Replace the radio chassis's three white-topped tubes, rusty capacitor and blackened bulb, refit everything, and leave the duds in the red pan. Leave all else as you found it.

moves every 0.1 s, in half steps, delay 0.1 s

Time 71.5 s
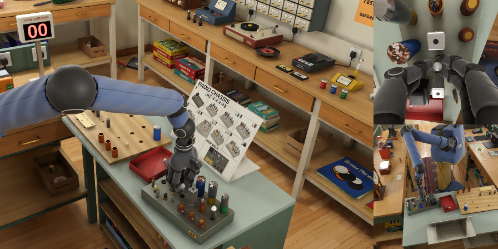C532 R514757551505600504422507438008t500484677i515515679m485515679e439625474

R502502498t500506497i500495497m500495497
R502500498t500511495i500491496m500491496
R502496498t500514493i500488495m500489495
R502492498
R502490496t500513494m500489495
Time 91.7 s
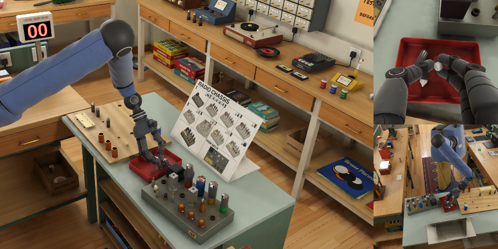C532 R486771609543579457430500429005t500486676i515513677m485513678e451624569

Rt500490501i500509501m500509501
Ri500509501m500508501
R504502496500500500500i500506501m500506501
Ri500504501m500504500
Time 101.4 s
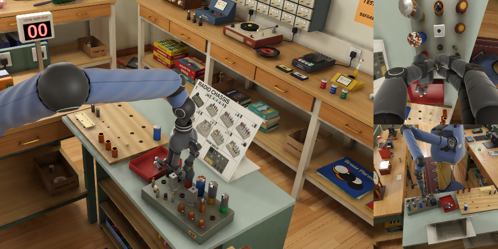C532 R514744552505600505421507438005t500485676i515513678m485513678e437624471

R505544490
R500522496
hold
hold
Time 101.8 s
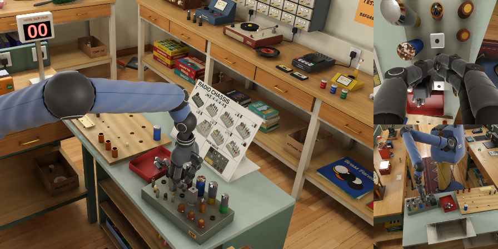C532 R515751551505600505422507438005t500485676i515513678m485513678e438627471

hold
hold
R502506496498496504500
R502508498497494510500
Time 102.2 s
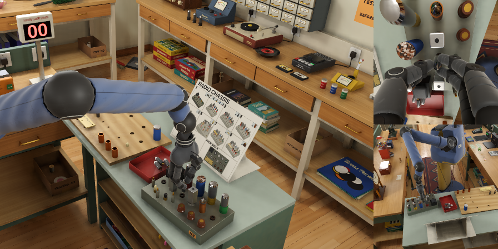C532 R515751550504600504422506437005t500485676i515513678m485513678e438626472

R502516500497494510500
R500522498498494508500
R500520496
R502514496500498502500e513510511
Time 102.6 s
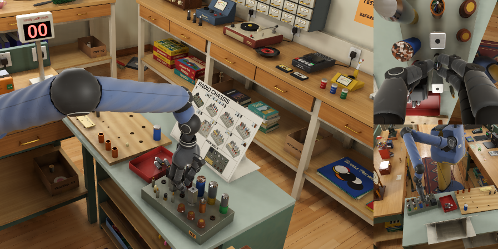C532 R514755551499600502424501435005t500485676i515513678m485513678e441627476

R502514498
R502516498
R502516498
R502514498
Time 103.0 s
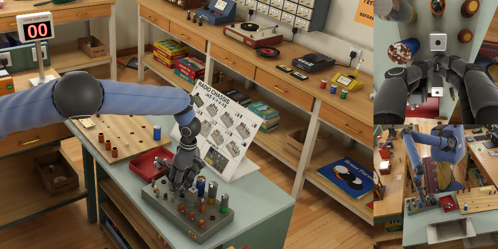C532 R514756551498600503425500434005t500485676i515513678m485513678e442629476

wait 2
R502508496t500505498i500496498
R502506496t500503499i500497499m500495498
R502504498t500502499i500498499m500496498
R500502498t500502500i500499500m500497499
R500498498t500501500i500499500
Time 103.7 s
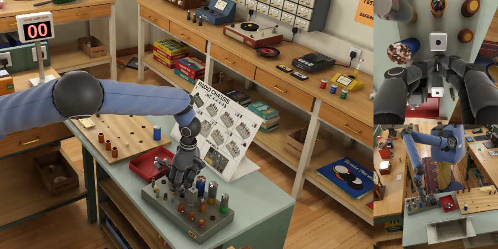C532 R514756551498600502425500434006t500485676i515513678m485513678e442629476

R502496498m500498499
R502494496t500501500i500499500
R502494496
R502496496i500500499
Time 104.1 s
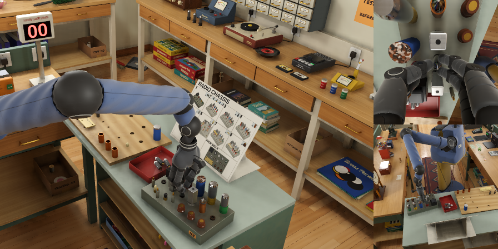C532 R514755551498600502425500434008t500484677i515514678m485513678e442628475

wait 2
Rm500499499
Rt500501500m500499500
hold
Rt500499500i500501500m500501500
Rt500497500i500502500m500502500
Rt500496500i500504500m500504500
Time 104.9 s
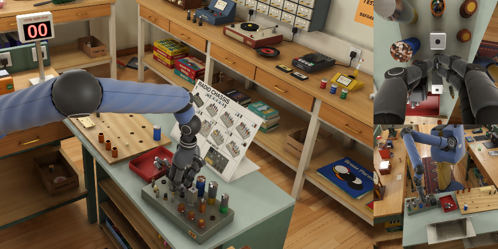C532 R514755551498600502425500434010t500483677i515515677m485514678e441628476

Rt500495500i500505500m500505500
Rm500506500
Rm500504500
R500500498i500501501m500502500
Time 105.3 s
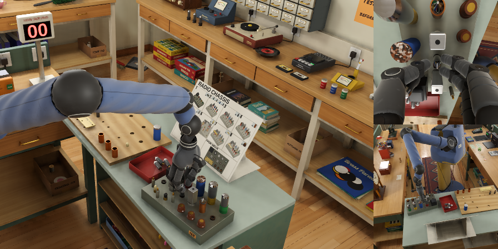C532 R514755550498600502425500434020t500478677i515519677m485520678e441628476

R502484498
R502462500
R498434506500502500500t500501500
R491414515
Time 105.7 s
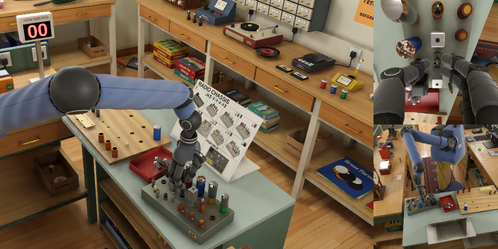C532 R514746551499600502424501435020t500478677i515520678m485521678e439623476

R476412533500504500500
R463422554500508500500
R452444569500512502500e502482530
R447462579500514502500e514492535
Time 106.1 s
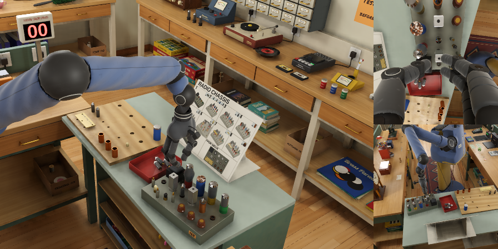C532 R506728562500600502421501439019t500479677i515520678m485521678e435616478

R443478585500512500500e520496541
R439486586498512500500e523498546
R437494586500514502500
R436500588500514502500
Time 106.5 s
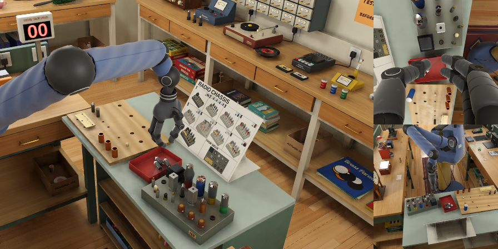C532 R492724582500600501415501448019t500479677i515520678m485521678e438616484

R437506586500514500500
R438512588500514500500
R438516588500514502500
R436518588500514502500
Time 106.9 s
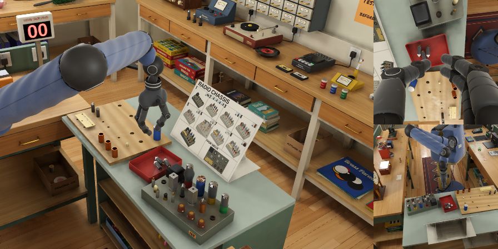C532 R478725602501600500410501457019t500479677i515520678m485521678e445619496

R439518586500512500500
R441518585502512500500
R439522582502514500500
R437524580500514502500
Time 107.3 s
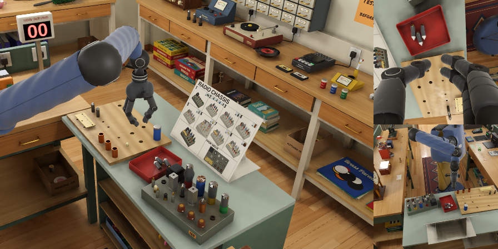C532 R464729621502600499406501467019t500479677i515520678m485521678e452623512

R443524577500512502500
R450524571502510500500e524520598
R452524567502510500500e518518595
R454524565502510502500e500494600
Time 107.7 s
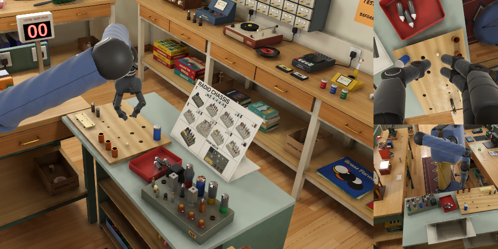C532 R452733638502600498403502475019t500479677i515520678m485521678e457626529

R454524567500510502500e475458607
R452524571500510500500e467452612
R447524573502512500500e473470613
R447528575502512500500e477486613
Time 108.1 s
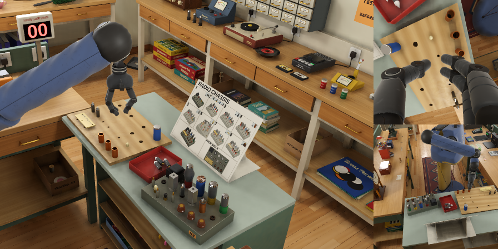C532 R440738654502600496401502483019t500479677i515520678m485521678e452619549

R449530575502512502500
R445532579502512502500
R441532583502512500500
R439532586502512500500
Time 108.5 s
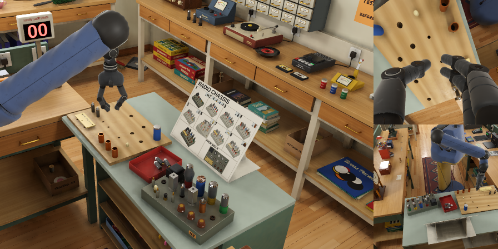C532 R428745671502600495400502493019t500479677i515520678m485521678e446618571

R440532589502512502500
R443532585500512502500
R443534581500512500500
R450530569502510500500e460522602
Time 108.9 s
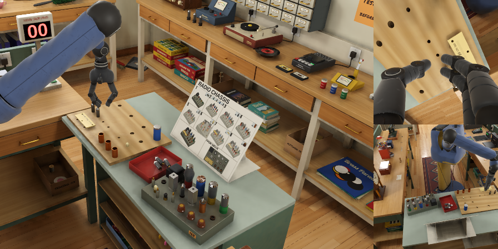C532 R414752690502600494400502503019t500479677i515520678m485521678e437618594

R463522550502508502500e475528577
R480514529502506502500e481520553
R493506512
hold
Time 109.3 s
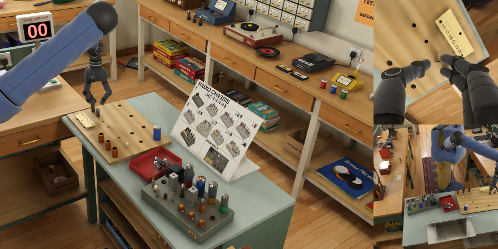C532 R408755698501600494400502507019t500479677i515520678m485521678e434622603

hold
hold
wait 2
R504500496
hold
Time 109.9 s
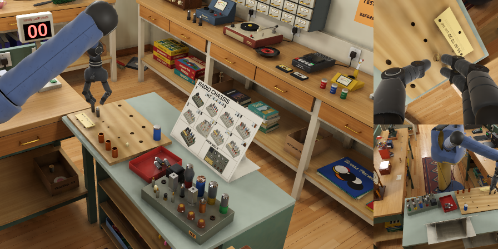C532 R408755698501600494400501507019t500479677i515520678m485521678e435622602

R504500498
hold
hold
R504516496502500498500t500498500i500503500m500502500
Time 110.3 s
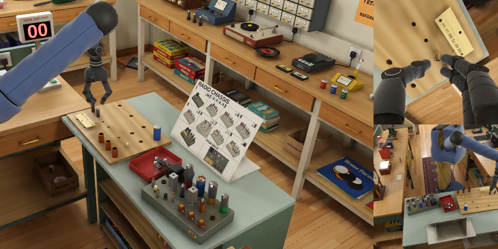C532 R408755698501600494400501507019t500479677i515520678m485521678e435622602

R504532494
R504544494i500502500
R504544496
R502536496
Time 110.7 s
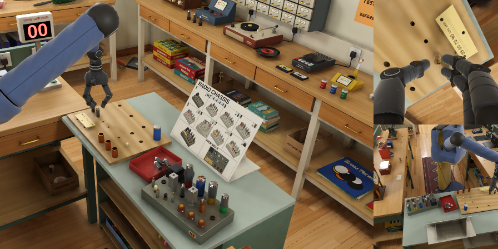C532 R409762698502600495400502507023t500477677i515522678m485523678e436625604

R502524496
R502512498
hold
hold
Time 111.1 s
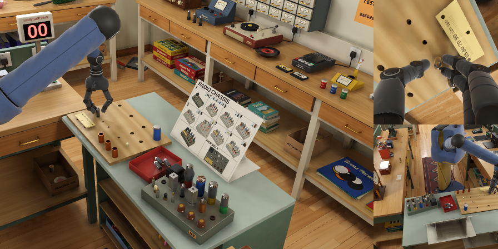C532 R409766698502600495400502507023t500477677i515522678m485523678e436627605

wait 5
Rt500506500i500494500m500494500
hold
Rt500506500i500494500m500494500
Rt500506500i500494500m500494500
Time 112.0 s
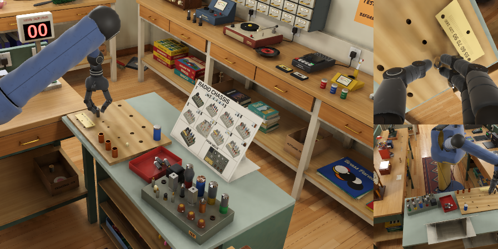C532 R409766698502600495400502507012t500482677i515517678m485517679e436627605

R502502498t500506500i500494500m500494500
Rt500501499i500497499m500494499
Rt500503498i500497498m500497498
Rt500507497i500495498m500496498
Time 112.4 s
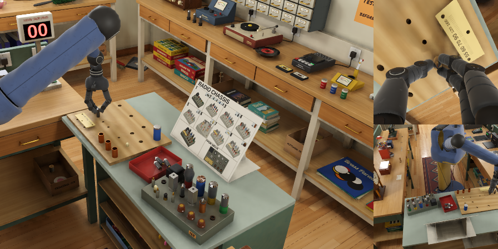C532 R409766698502600495400502507007t500484677i515514678m485513679e436627605

Rt500511496i500494498m500495498
R504500498t500509497m500495498
R504498498t500507497
R502496496
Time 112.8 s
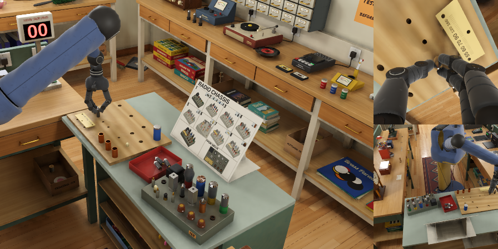C532 R409766698502600495400502507005t500486677i515514678m485514678e436627605

R502488496
R506478494
R519474479
R535476450
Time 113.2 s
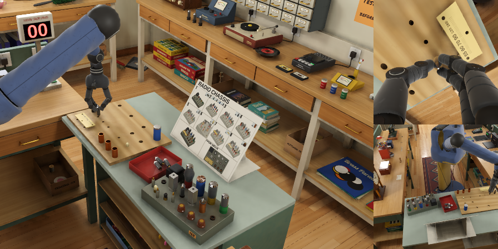C532 R411762696502600495400502507005t500486676i515514678m485514678e437625602

R551480423
R560484409
R564486406t500508497i500493497m500494498
R564486406498502500500e536512430
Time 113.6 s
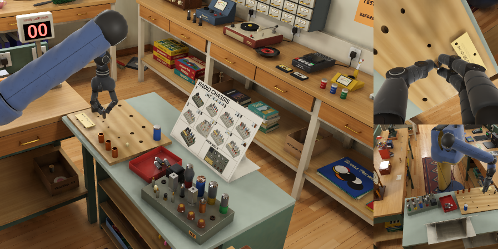C532 R422758679501600496400502507005t500486676i515514678m485514678e448625582

R564486408
R564488408
R560490409
R557490413498502498500
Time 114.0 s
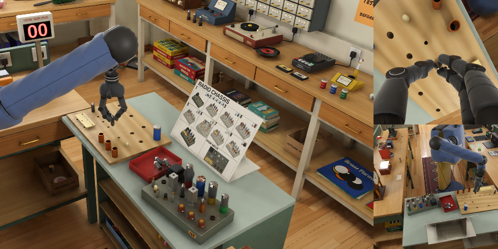C532 R435755659501600496400501508005t500486676i515514678m485514678e458631559

R555490417
R553490423
R553492427e488474461
R555494425e464428468
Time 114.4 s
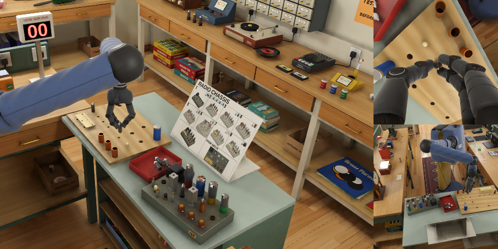C532 R446753643501600496400501508005t500486676i515514678m485514678e461635541

R557490417e452410467
R560492411498502500500e465438456
R562496410e479472447
R564498408
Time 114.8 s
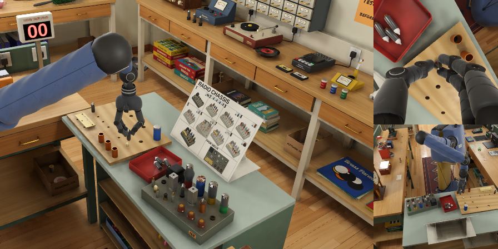C532 R458751625501600495400502509005t500486676i515514678m485514678e454623525

R562494408
R560494407
R560498407498502498500
R562500408
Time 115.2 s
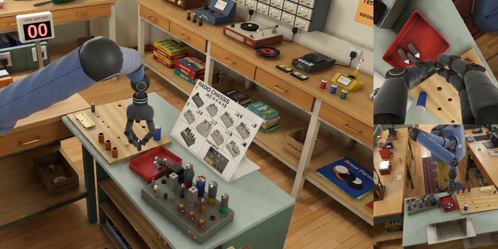C532 R471750605501600495400502510005t500486676i515514678m485514678e449619508

R564498410
R564498408
R564500408
R560504409500502500500e479484479
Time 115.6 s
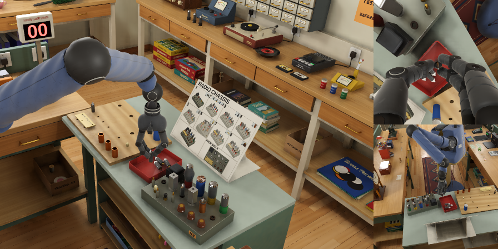C532 R485749585501600495401502510005t500486676i515514678m485514678e443616496

R557508413
R553510425
R539514444
R524514465
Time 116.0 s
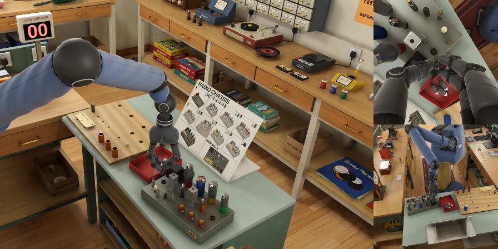C532 R496751570501600496401501511005t500486676i515514678m485514678e439614490

R511508485
hold
hold
hold
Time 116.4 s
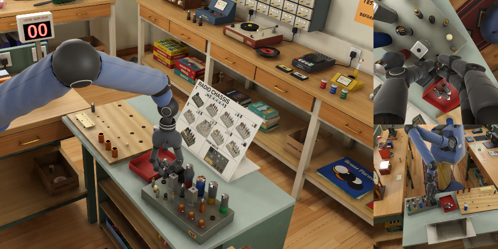C532 R497751568501600495401502511005t500486676i515514678m485514678e439614490

hold
hold
R502506498
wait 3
R502504498502498502500
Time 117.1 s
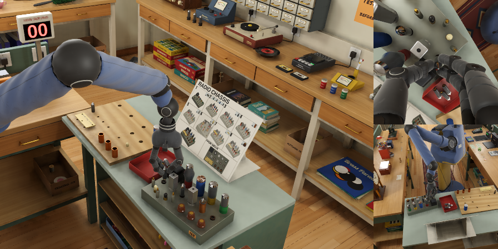C532 R497752568501600495401502511005t500486676i515514678m485514678e439614490

R502508500504498504500
R502514500504498504500
R502516500504496504500
R500518498
